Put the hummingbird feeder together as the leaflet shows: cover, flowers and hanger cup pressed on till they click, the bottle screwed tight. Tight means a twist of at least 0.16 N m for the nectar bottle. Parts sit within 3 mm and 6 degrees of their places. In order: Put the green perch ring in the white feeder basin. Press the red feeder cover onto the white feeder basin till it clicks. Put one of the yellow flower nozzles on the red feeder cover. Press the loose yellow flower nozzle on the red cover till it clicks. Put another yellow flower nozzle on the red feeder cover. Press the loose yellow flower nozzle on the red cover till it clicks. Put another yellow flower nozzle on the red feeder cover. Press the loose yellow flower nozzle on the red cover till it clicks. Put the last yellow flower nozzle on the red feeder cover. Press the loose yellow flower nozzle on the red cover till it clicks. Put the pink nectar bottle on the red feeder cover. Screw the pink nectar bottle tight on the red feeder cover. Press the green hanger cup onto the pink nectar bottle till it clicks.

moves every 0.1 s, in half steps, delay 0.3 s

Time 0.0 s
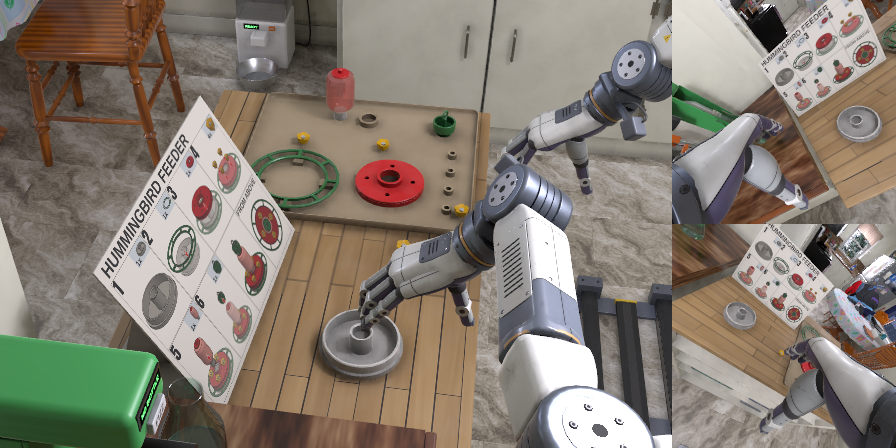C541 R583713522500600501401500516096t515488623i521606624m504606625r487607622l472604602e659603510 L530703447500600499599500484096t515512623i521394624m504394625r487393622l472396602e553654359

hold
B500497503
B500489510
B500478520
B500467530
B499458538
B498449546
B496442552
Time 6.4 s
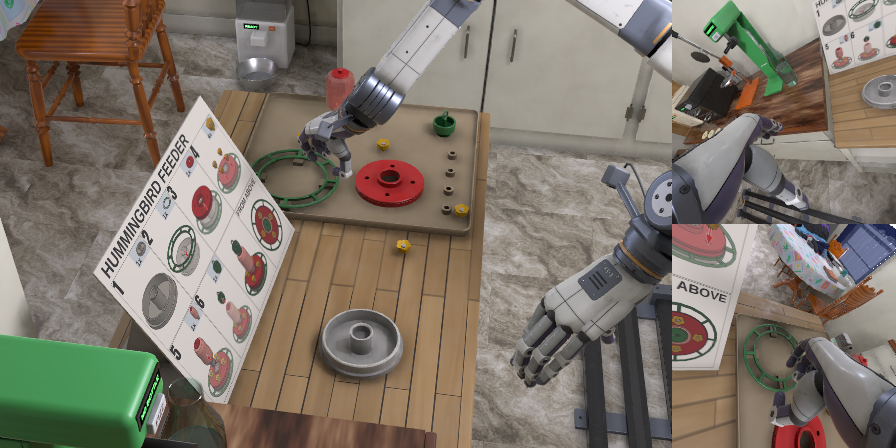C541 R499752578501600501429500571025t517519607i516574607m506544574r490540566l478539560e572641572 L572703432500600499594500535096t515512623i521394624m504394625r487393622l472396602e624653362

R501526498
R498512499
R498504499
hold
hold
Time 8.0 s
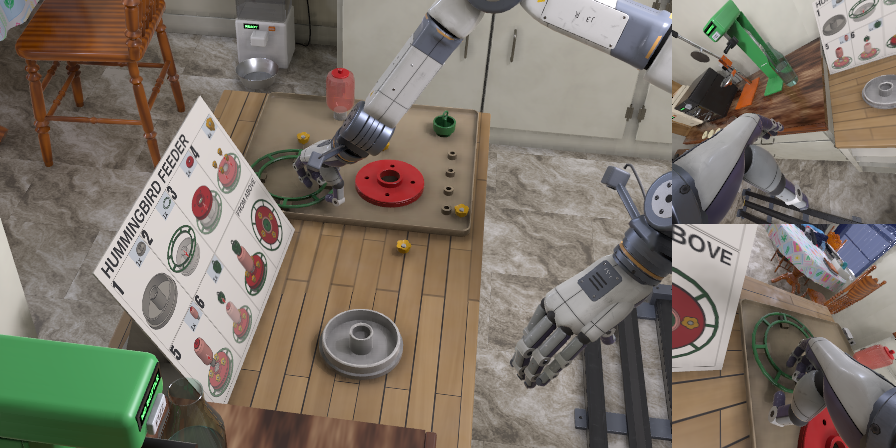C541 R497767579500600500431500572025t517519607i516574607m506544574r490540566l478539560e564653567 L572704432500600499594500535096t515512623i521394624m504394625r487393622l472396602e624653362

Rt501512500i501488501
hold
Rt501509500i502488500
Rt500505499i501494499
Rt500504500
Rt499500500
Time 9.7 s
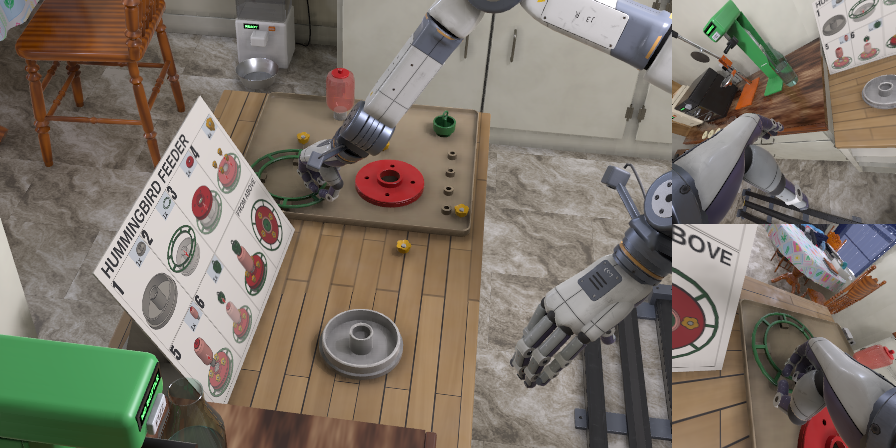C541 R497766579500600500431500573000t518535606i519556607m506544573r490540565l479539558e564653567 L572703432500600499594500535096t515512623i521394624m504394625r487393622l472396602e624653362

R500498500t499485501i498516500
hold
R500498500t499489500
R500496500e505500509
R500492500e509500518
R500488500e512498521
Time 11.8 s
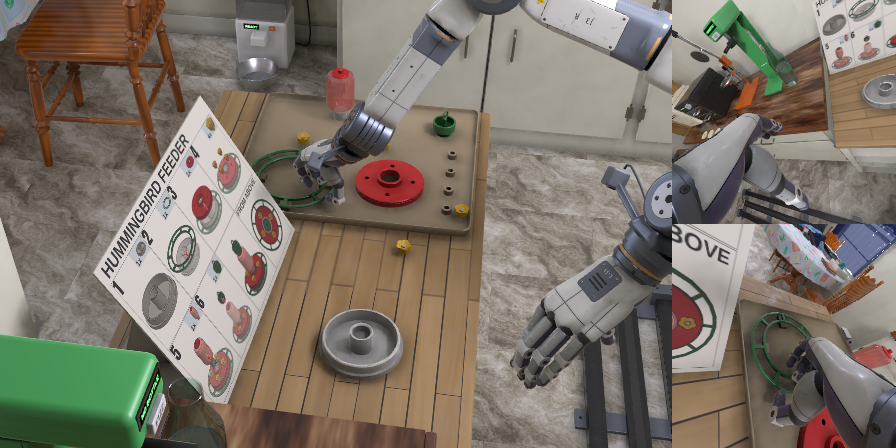C541 R498767580500600501432499573025t517519607i516574608m506543575r490540566l478539560e564652566 L572704432500600499594500535096t515512623i521394624m504394625r487393622l472396602e624653362

hold
Ri502488500
Rt500505500i500495500
Rt500503500i500496500
Rt500503500i500499500
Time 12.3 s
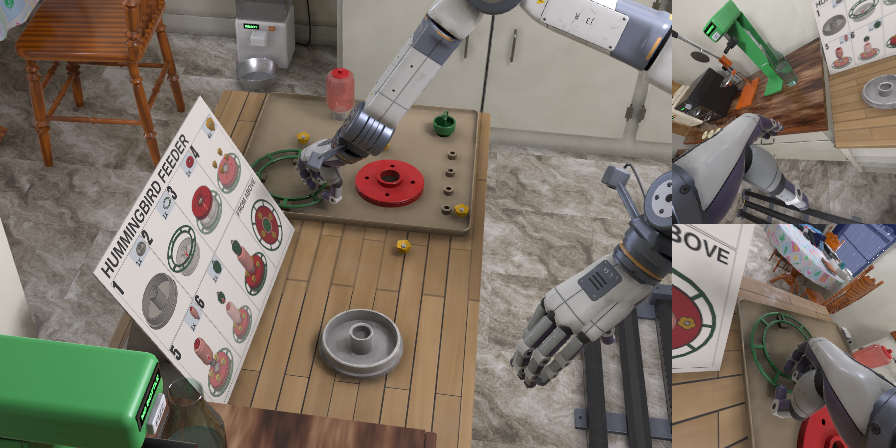C541 R498766580500600501432499573009t517529607i518564608m506543575r490540566l478539560e564652566 L572703432500600499594500535096t515512623i521394624m504394625r487393622l472396602e624653362

Rt500496499i501496499m500500499r500500499
Rt500500499i500499500m500501500r499500500
Ri500498499m500500499r500500499
Rt501505498i501496498m500500498r500500498l501500498
Rt500500499i500499500m499500500r501500500l501500500
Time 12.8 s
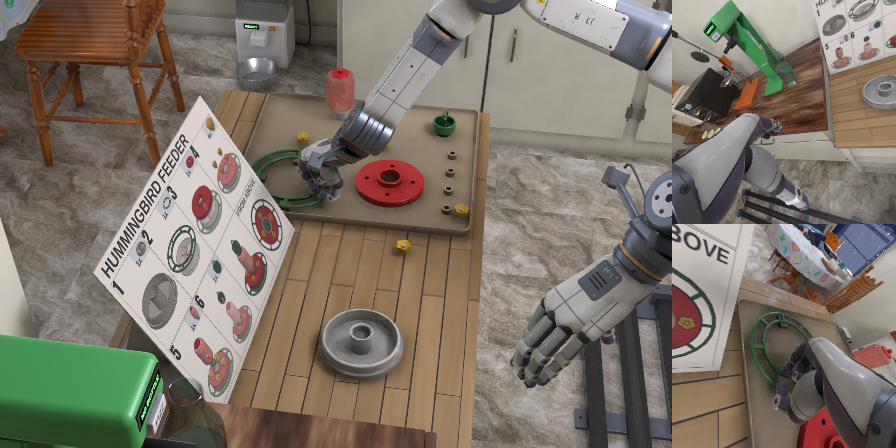C541 R498766580500600501432499573004t517532606i519558608m506543574r490540566l478539560e564652566 L572703432500600499594500535096t515512623i521394624m504394625r487393622l472396602e624653362

Rt500502499i500498499m500500499r500500499l500500499
Rt500500501i499503501m500500502r500500501l500500501
Rr500500501
Rt500500501
hold
Rt500499500i500502500
Rt499487500i498513500
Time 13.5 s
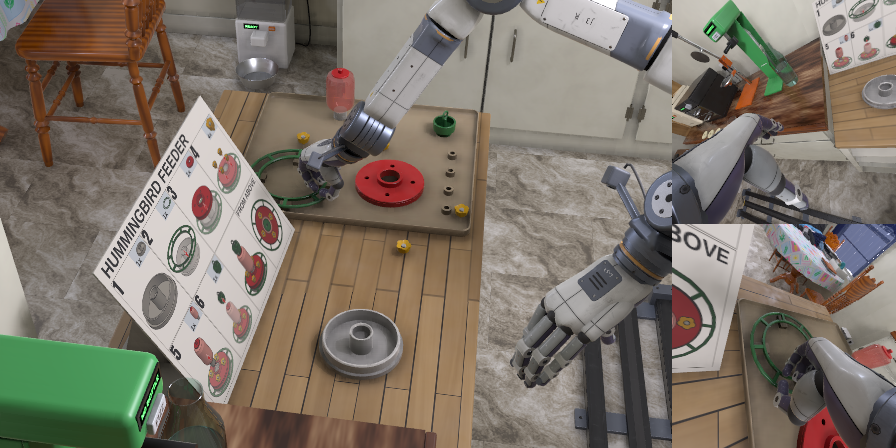C541 R498766580500600501432499573000t518535605i519557607m506543574r490540565l479539559e564652566 L572703432500600499594500535096t515512623i521394624m504394625r487393622l472396602e624653362

R500498500t499485501i498516500e505500509
R500496500e507502517
R500496500t499494500e508504520
R500492500i500501500
R500488500
R500488500
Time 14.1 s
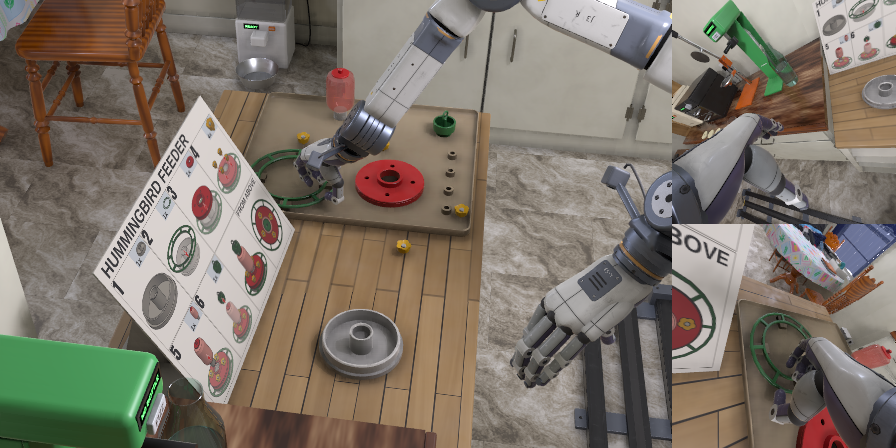C541 R498766580500600501432499573023t517521607i516574608m506543575r490540566l479539559e565653567 L572703432500600499594500535096t515512623i521394624m504394625r487393622l472396602e624653362

R500492500
hold
hold
hold
R500504500
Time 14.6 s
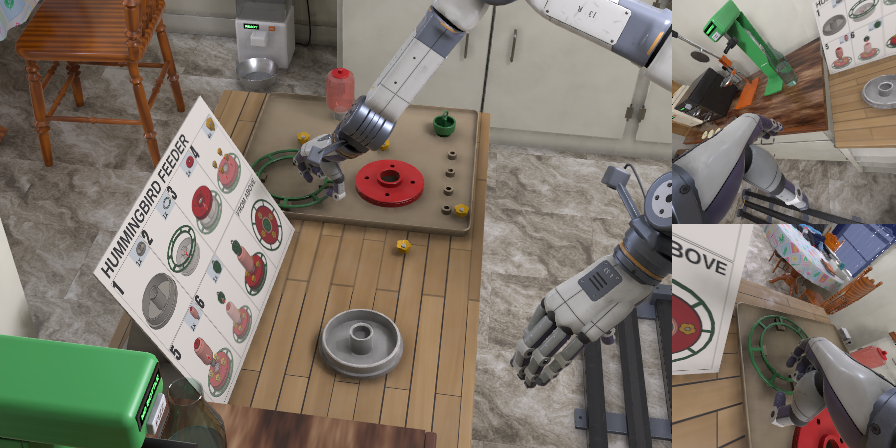C541 R498764580500600501432499573025t516519606i516575608m506543575r490540566l479539559e566651569 L572703432500600499594500535096t515512623i521394624m504394625r487393622l472396602e624653362

R501508498500498500500
R499510497
R499510497e495506493
R501510498e488498474
R500508500e485494466
R500504500499500502500e492496480
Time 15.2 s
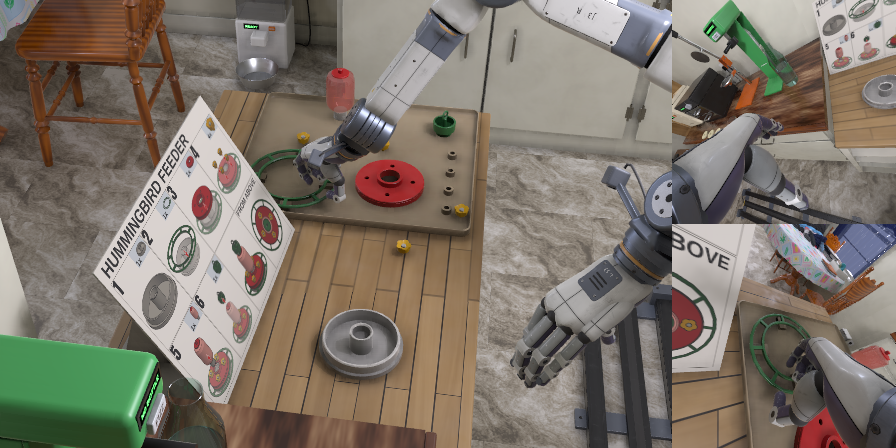C541 R498765579500600501431499573025t516519606i516575608m506543575r490540566l479539559e566652569 L572703432500600499594500535096t515512623i521394624m504394625r487393622l472396602e624653362

R499500502e499500497
hold
hold
hold
hold
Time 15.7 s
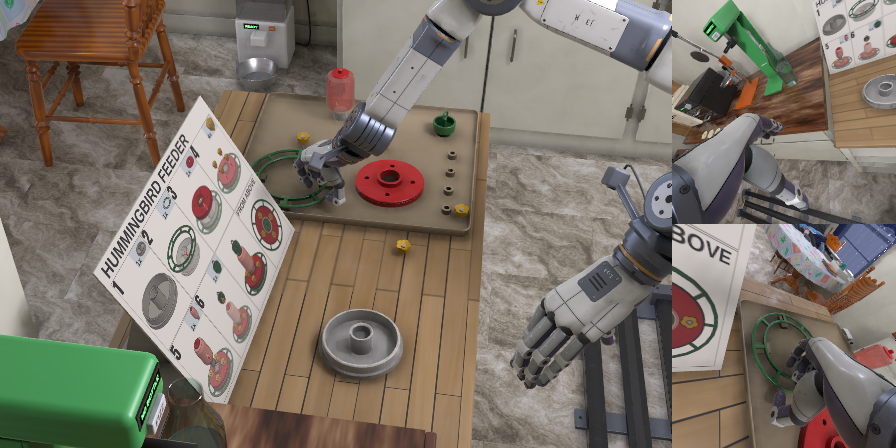C541 R498767579499600501431499573025t516519606i516575608m506543575r490540566l479539559e563652565 L572704432500600499594500535096t515512623i521394624m504394625r487393622l472396602e624653362

Rt501509500i501491500
Rt501512500i501488500
Rt501510500i501488500
Rt501507500i501495500
Ri501495500
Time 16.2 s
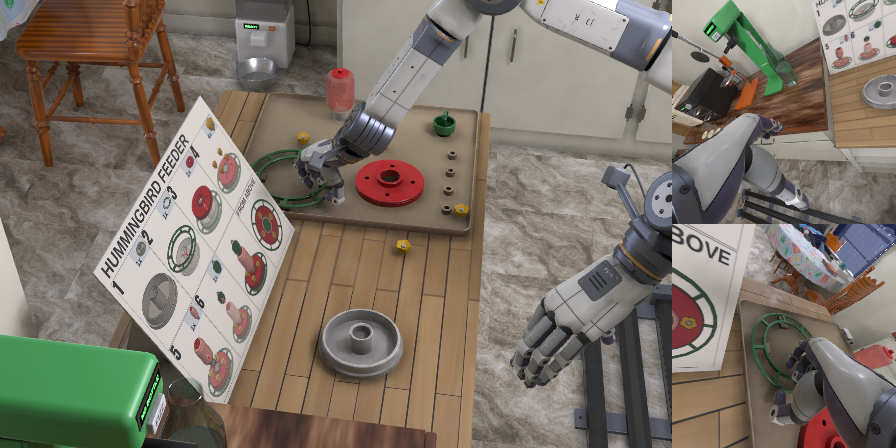C541 R497766579499600501431499573018t517523607i517570608m506543575r490540566l479539559e564652565 L572703432500600499594500535096t515512623i521394624m504394625r487393622l472396602e624653362

Rt500504500
Rt499495499i500497499m500500499
Rt500497500i500499500m500500499
Rt500499499i500499499
Rt501505498i501496498m500500499r500500499l500500499
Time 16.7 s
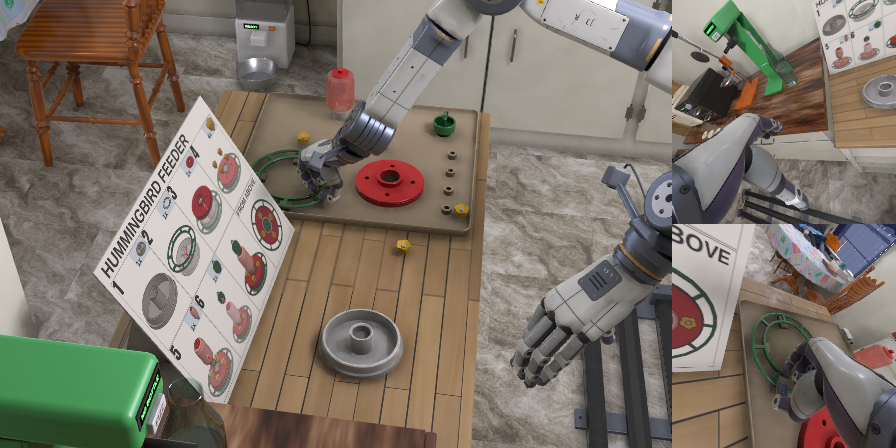C541 R498767579499600501431499573003t518534607i519559608m506543575r490540566l479539559e564652565 L572703432500600499594500535096t515512623i521394624m504394625r487393622l472396602e624653362

Rt500502500i500500501m500500501r499500500l500500501
Rt500501500i500499500m500500501l501500500
Rt500503499i500497499m500500499r500500498l500500499
Rt500500501i499500500m500501500r501500500l501500500
Rt500501501i500502501m500500501r500500501
Rm500500501l500500501
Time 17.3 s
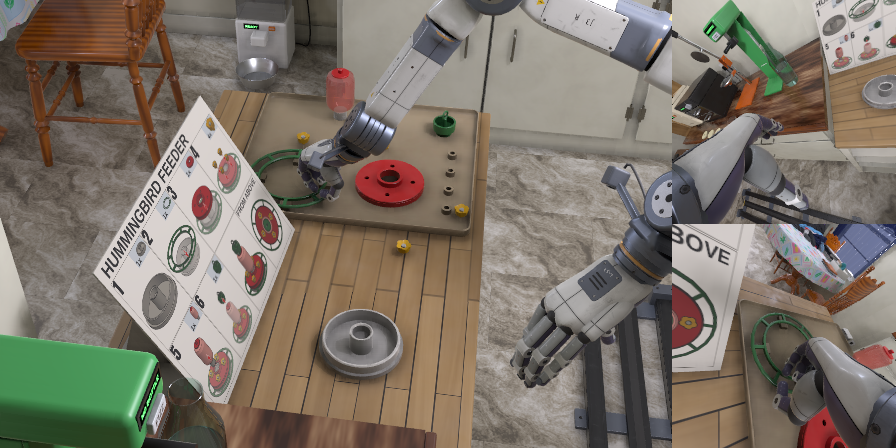C541 R498767579499600501431499573002t518533606i519558608m506543574r490540566l479539560e564652565 L572703432500600499594500535096t515512623i521394624m504394625r487393622l472396602e624653362

hold
Rt499491500i498510500
R500498500t499485500i498515500e502504510
Ri498514500e507502517
R500496500t499492501
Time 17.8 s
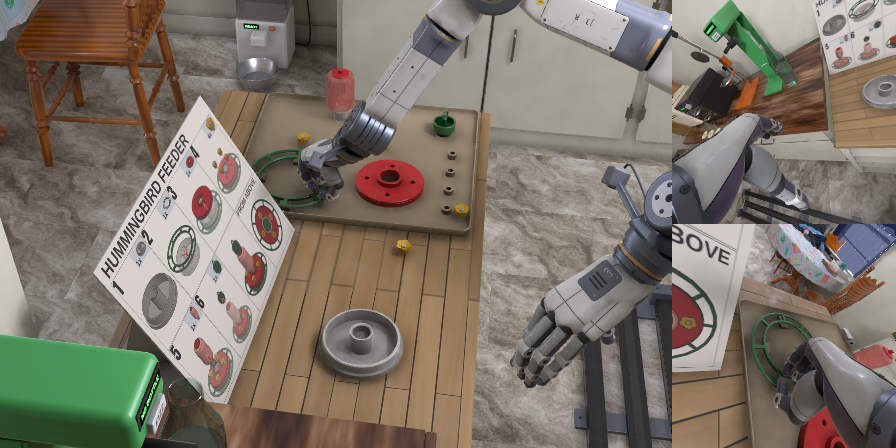C541 R498767579499600501431499573001t518535606i519558608m506543574r490540566l479539560e564652565 L572703432500600499594500535096t515512623i521394624m504394625r487393622l472396602e624653362

R502496501t500497500e506502514
R500492500
R500488500
R500488500
R500492500
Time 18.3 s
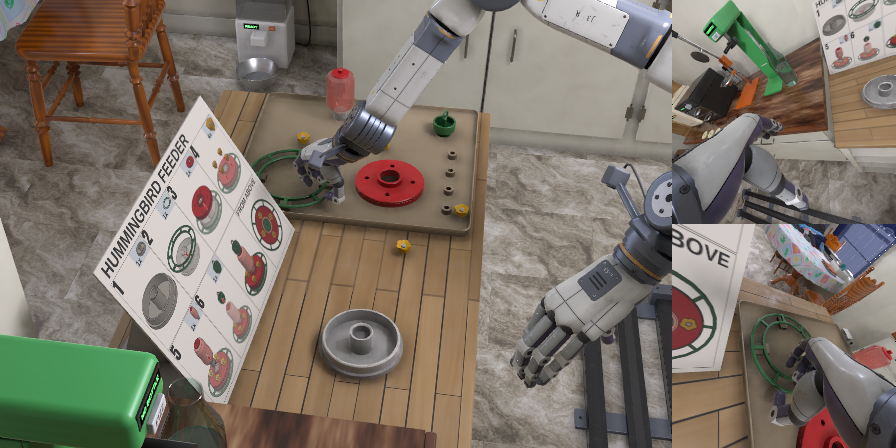C541 R498766579499600501431499572024t516520607i516574608m506543574r490540566l478539560e565652568 L572703433500600499594500535096t515512623i521394624m504394625r487393622l472396602e624653362

hold
R499498502
hold
hold
hold
